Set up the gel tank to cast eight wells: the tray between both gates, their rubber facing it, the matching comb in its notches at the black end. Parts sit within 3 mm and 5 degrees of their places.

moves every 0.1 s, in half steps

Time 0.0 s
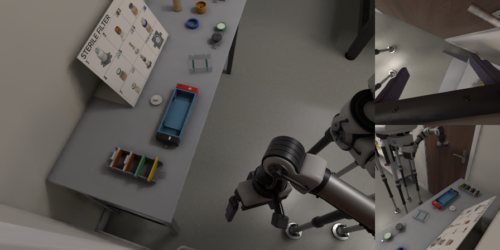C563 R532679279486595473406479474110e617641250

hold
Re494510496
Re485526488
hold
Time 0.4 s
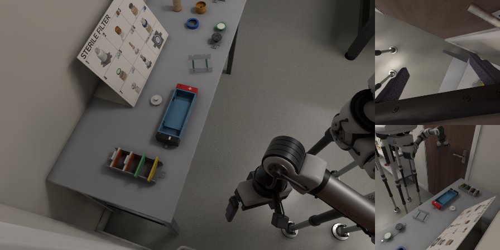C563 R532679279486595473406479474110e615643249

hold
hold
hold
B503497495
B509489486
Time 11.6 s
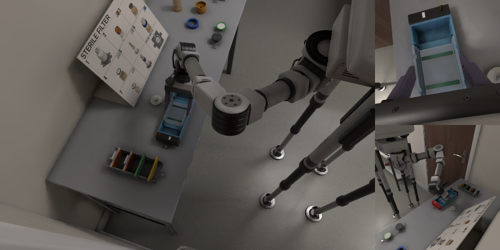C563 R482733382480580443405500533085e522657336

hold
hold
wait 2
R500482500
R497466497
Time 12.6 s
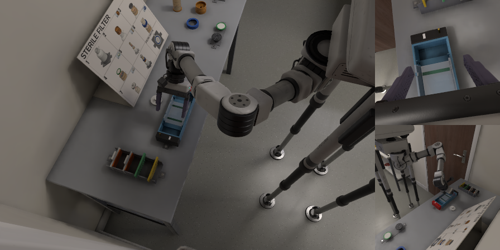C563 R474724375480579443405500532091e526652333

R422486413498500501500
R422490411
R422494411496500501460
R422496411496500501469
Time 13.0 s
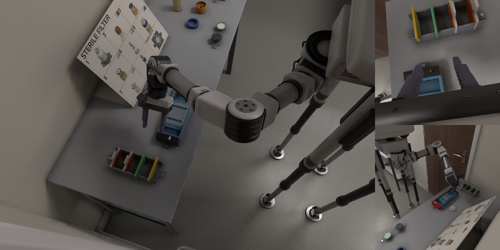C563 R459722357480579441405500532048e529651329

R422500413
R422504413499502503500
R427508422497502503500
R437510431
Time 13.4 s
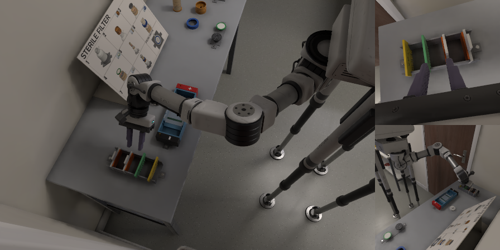C563 R443722340480578440405500532032e528655328

R453512453
R470512470498500501500
R487508488
R494504496
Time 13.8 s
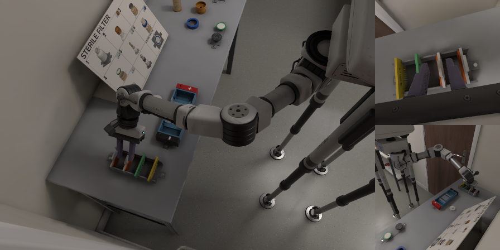C563 R437724333480577439405500532032e526658329

hold
hold
R501500502
R500506500
R499520496501502502500
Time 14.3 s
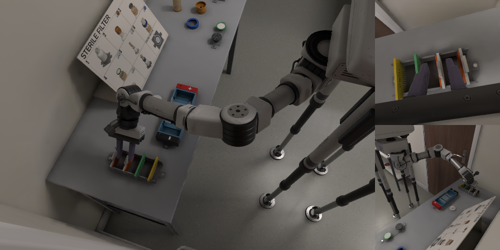C563 R436724332479577439405500532032e526658329

R496530495
R499532496
R497522499
R500512500
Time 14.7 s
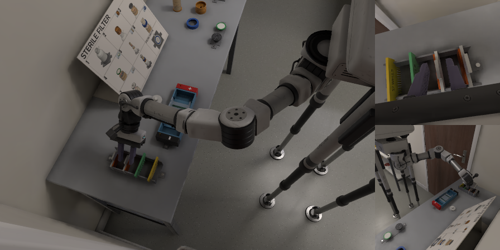C563 R436730332478577440406499533032e526661329

hold
hold
R500500500500500500469
hold
hold
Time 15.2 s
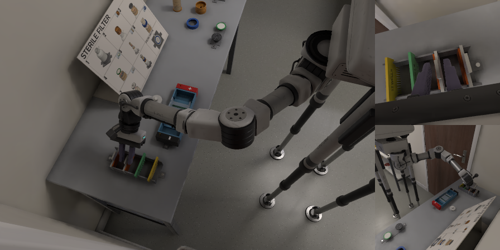C563 R436730332478577440406499533016e526661329

hold
hold
hold
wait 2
R500486500
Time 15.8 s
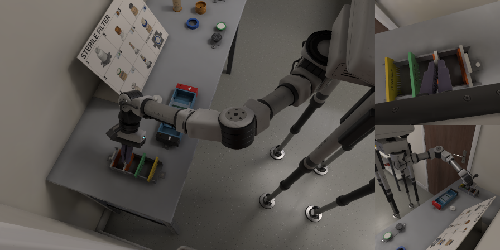C563 R436730332478577440406499533005e526661329

R500470500
R500450500
R503440501
R508444512500512500500
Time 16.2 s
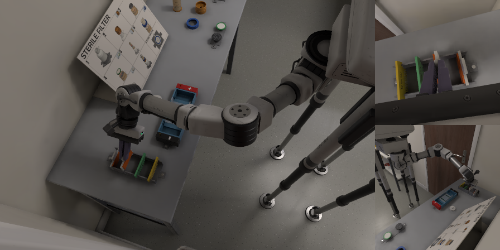C563 R436720332478577440406499534005e527657329

R518456527500524500500
R530470542500534500500
R536478553502538499500
R542488557502542499500e542494462
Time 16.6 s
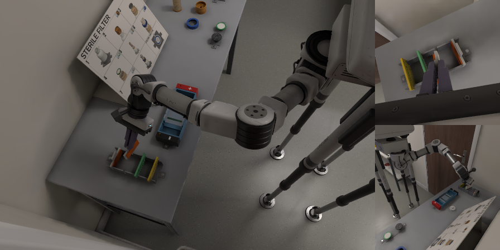C563 R442714341464577447417499555005e534650324

R543490561502542499500e542508457
R543494561502542499500
R543492561500540500500
R544496563500540500500
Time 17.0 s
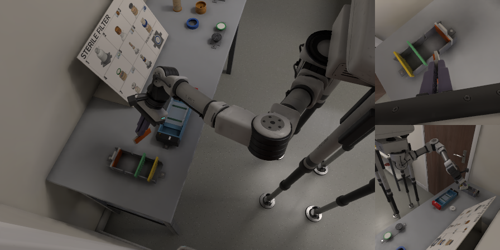C563 R451713353450577459436500577005e542650317

R544498565500542500500e532512471
R544500563502542499500e531530468
R546500562502542499500e530526470
R546500562500540500500
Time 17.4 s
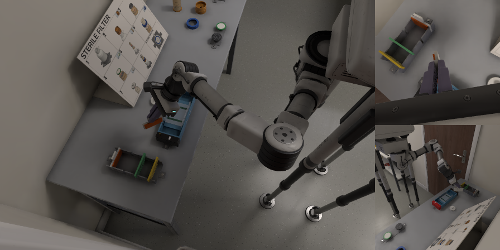C563 R460713366441577475461500592005e548653311

R546500564500540500500
R546504564500542500500
R546504562500542500500
R548506564502542499500
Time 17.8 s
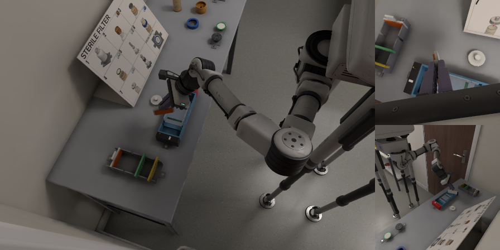C563 R470714379436577492488500599005e553653308

R548506564502542499500
R548508564500542500500
R547510562500540500500e511504494
R544514559500538500500e507504495
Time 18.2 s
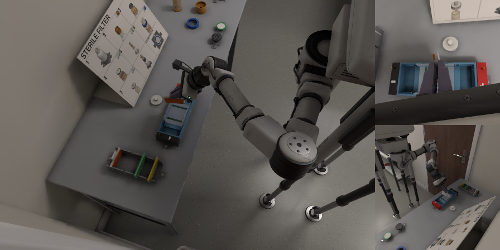C563 R480716391437577510516500599005e556655306

R540514552500534500500e505506496
R529514539500526500500e501508497
R520510525502516499500
R508506512502508499500
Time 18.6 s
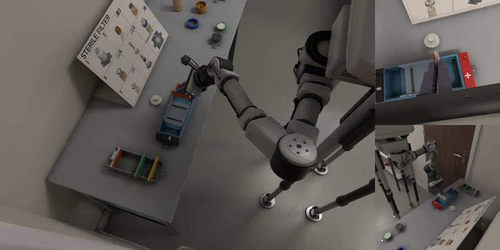C563 R485718398439577521532500595005e556656306

R503502503
hold
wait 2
R501506497
R501514497498502501500
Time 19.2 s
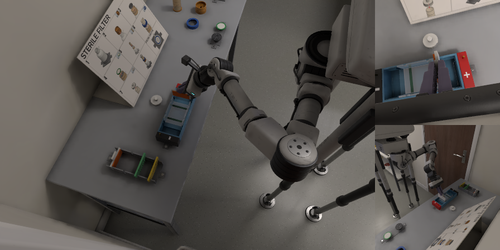C563 R485719398439577521532500595005e557657305

R502520499
R503524501
R503526501
R502526499
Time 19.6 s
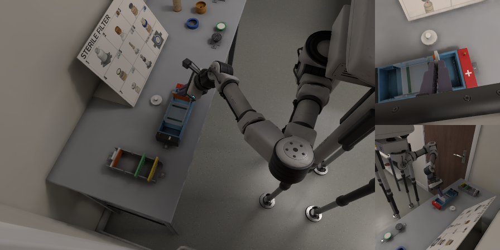C563 R485723398439577521533501594005e556660305

R500526500
R500526500
R500522500
R500516500500500500514
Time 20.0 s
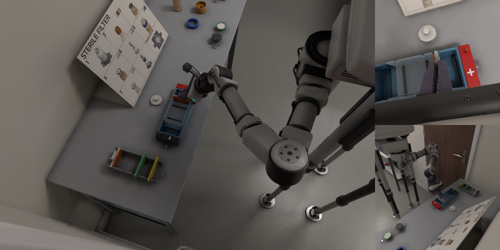C563 R485728398439577521533500594005e555664305

R500508500
hold
hold
hold
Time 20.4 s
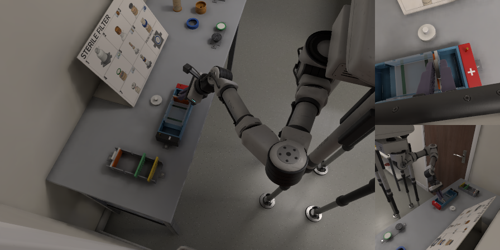C563 R485729398439577521533501594019e554665305

hold
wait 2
R500482500e504478501
R497466497
R480456480
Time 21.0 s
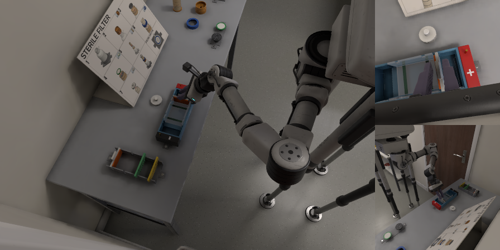C563 R485726398439577521533501594019e555662305

R460460459500500500538
R438470439
R426478429
R419486423e518488496
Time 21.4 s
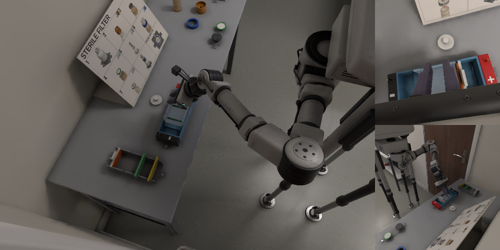C563 R475720388439577521533501594027e561657303

R419492421e511492496
R420496420e504500499
R420498420e497510499
R419500421e488512502
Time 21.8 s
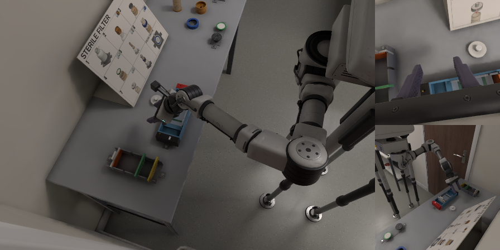C563 R458718372439577521533500594057e562657303

R419502421e482520502
R421506422
R421506422501498502500
R419510423
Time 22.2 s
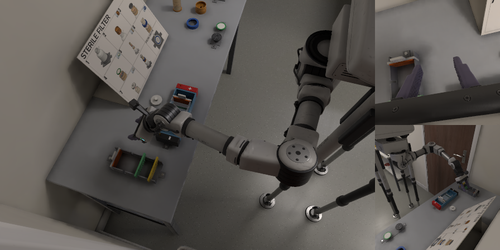C563 R442718356439576521533500594057e557662304

R420512425
R428516430500500500500
R441518441
R457518458
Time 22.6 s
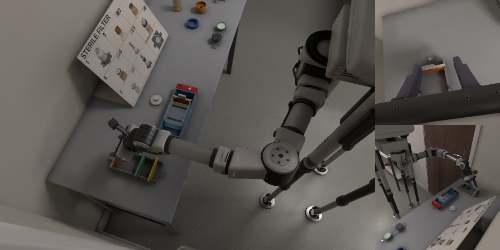C563 R427721342439576522533500594057e550670306

R473514473
R487508488
hold
R500500500
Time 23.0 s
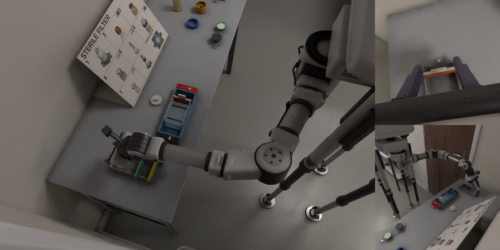C563 R424723338438576521533500595057e548673308

hold
hold
hold
R496508501
R492516501501500502500
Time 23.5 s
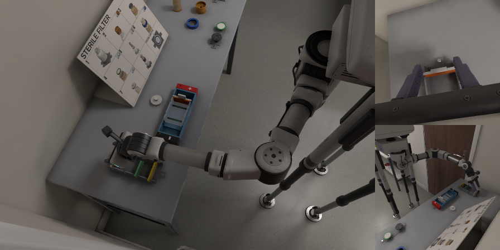C563 R423724338438576521533500595057e548673308

R492526501
R496530499
R500526500
R500518500
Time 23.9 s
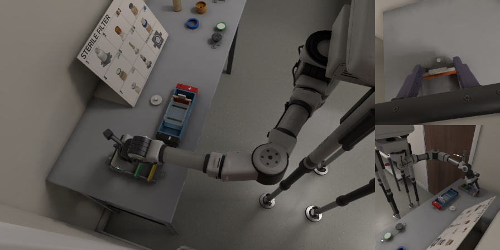C563 R423729338438575521533500595057e547676308

R500510500
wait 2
R500500500500500500460
R500500500500500500460
R500500500500500500460
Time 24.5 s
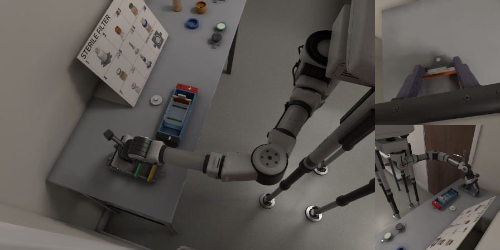C563 R423730338438575521533500595057e547677308

hold
R500500500500500500460
R500500500500500500463
hold
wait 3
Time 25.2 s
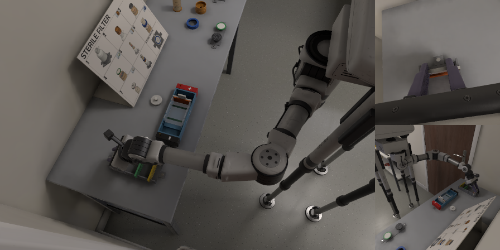C563 R423730338438575521533500595031e547676308

R499486498
R499470498
R501450497
R503440501500498500500
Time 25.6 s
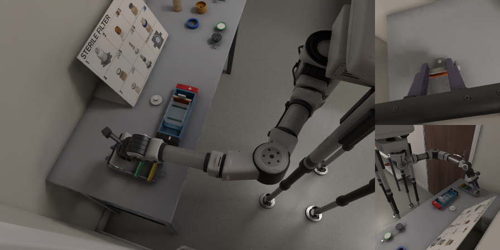C563 R423723338437575521532500595031e547674308

R510444505500488500500
R521460512500476500500
R532476518500466500500
R540484524500460500500
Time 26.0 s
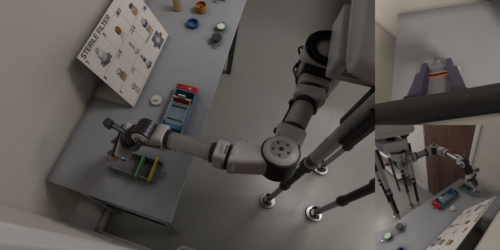C563 R427716341435575510516500599031e550663307

R547488526500458500500
R547490526500458500500
R547494526500458500500
R548496527500458500500
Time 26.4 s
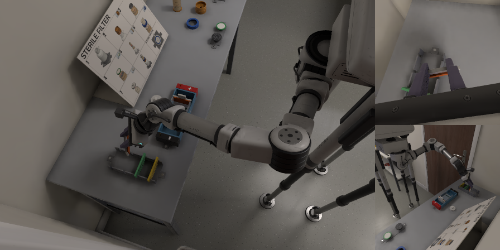C563 R437715346434575491487500599031e552651309

R549498529500458500500e491500505
R549498529499458498500e483512506
R550500527499458498500
R551500529500458500500
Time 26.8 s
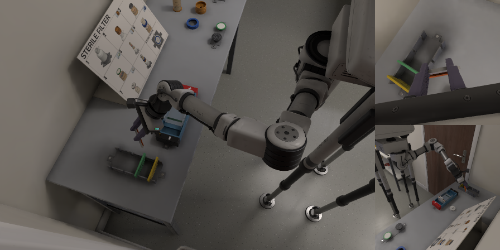C563 R447714351440575473459501591031e550651311

R551500529500458500500
R551502531500458500500e467506520
R552504528499458498500e462524518
R553506530501458497500e461524520
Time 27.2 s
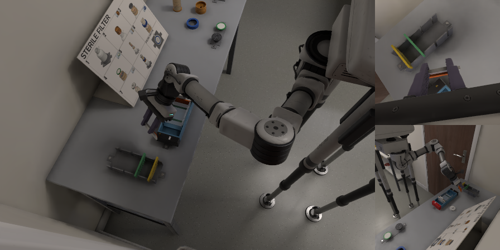C563 R458715357450575457435500576031e544652314

R553506530501458497500
R554508532500458500500
R553508530500458500500e461488539
R553510530499458498500e460492542
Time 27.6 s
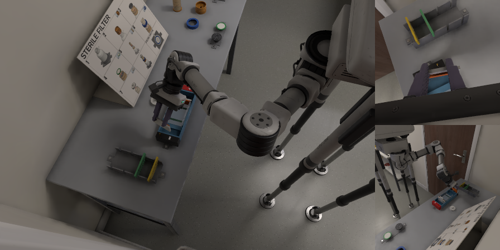C563 R468716363464575445416499554031e537652320

R550510527499460498500e464498536
R545514524499466498500
R531510516500474500500e479498524
R519508512500484500500e486494520
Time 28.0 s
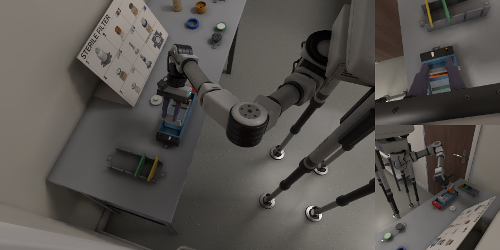C563 R476719367477575438406500535031e531652326

R509504507500492500500e493492511
hold
hold
hold
R499506498502500499500
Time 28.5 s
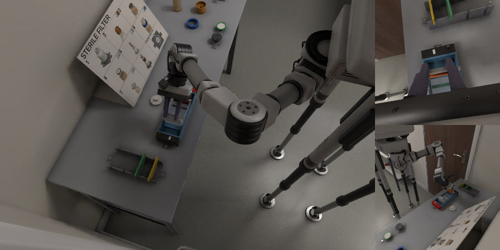C563 R477719368478575438406500533031e530651328

R497512499
R497520499
R498522501
R501524502
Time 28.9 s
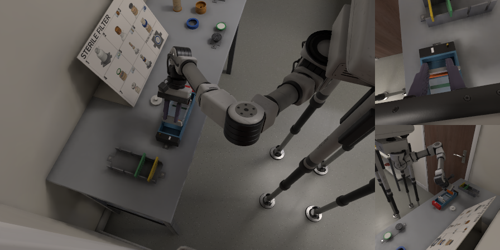C563 R476723368478576439406500533031e529653328

R501524502
R500524500
R500522500
R502520499
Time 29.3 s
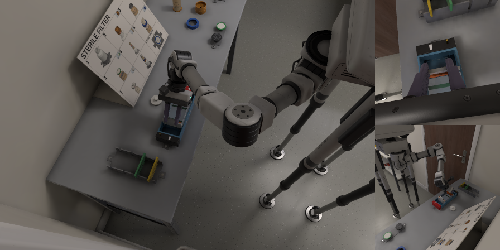C563 R476728368478576439406500533031e528656328

R500514500500500500514
R500508500
hold
hold
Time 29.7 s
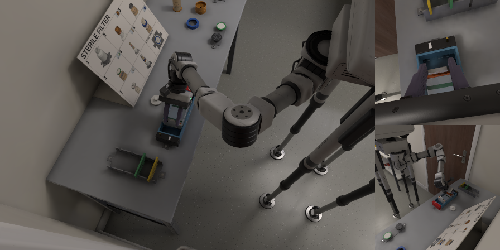C563 R476729368478576439406500533044e528657328

hold
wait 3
R500482500
R497466497
R484458478
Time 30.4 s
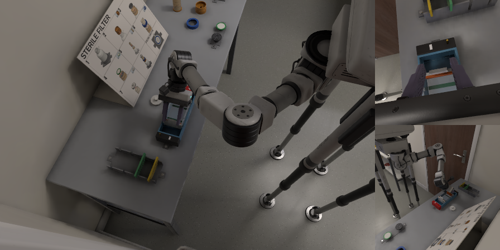C563 R476726368478576439406500533045e528655328

R469466454502498499486
R452478432
R441488419
R437498412
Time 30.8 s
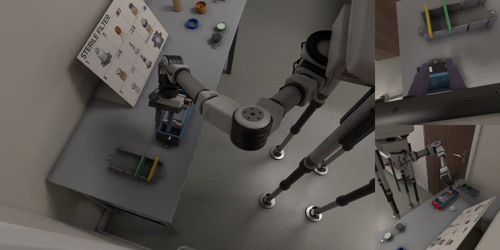C563 R468721356479577439405500532031e533653324

R437504412
R439508411
R440512415502502499500
R445516424
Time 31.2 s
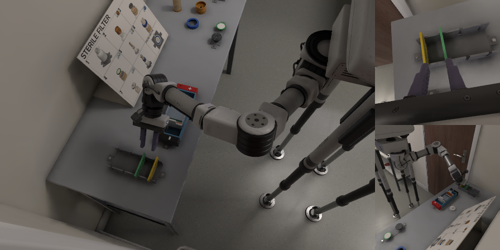C563 R455722339479577439405500532031e536655320

R454518438
R468518458
R480514473
R492510488
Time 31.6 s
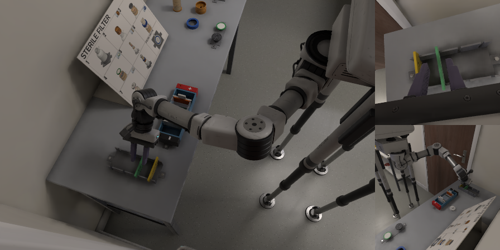C563 R448725329479577440406500533031e535658320

hold
hold
hold
R499508498
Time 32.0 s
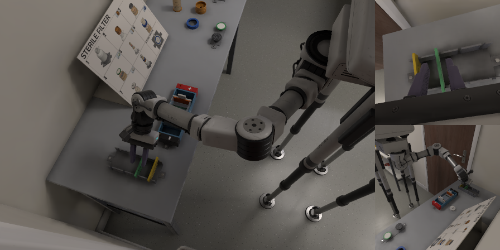C563 R448726328479577440406500533031e535658320

R499516496
R499526496
R499530498
R500528500
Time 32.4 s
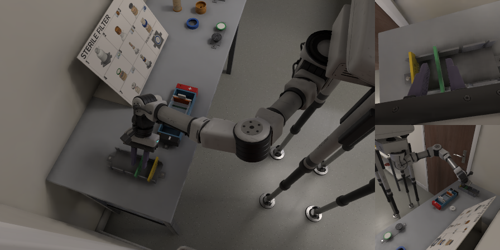C563 R448731328479577440406500533031e535661320

R500520500
R500510500
hold
hold
R500500500500500500469
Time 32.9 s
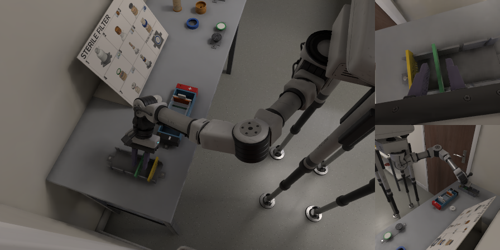C563 R448733328479577440406500533031e534662320

hold
hold
hold
hold
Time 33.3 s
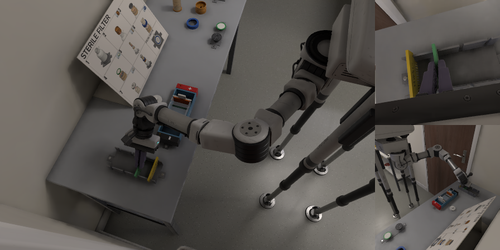C563 R448733328479577440406500533005e534662320

hold
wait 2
R500486500
R500470500
R500450500
